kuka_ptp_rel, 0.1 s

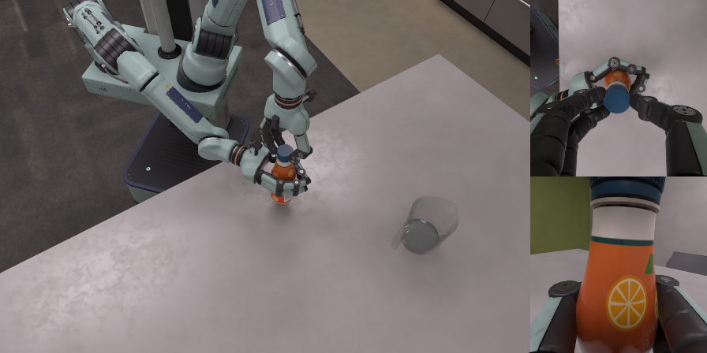R joints -48 83 13 66 133 42 -98, 474 619 149, 21 98 -2, 98 -21 1, 0, tips 0 -11 175, 15 1 176, -15 3 176. L joints 19 9 -10 85 -44 92 -172, 463 565 260, 0 0 -100, 47 88 1, 30, tips 0 27 176, 15 -27 178, -15 -24 178. Torso joints 380. Camera 1088 688 1085, -54 -15 -83, -27 96 0

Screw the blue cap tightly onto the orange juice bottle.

R: PTP_REL {A1 0.01, A2 -0.11, A3 0.02, A4 0.06, A5 0.01, A6 -0.06, A7 0.05}
L: PTP_REL {A1 3.02, A2 -0.16, A3 3.74, A4 -0.54, A5 -1.11, A6 1.15, A7 -0.03}
L: GRIP(14.8)
SET_torso({t1 -1.0})
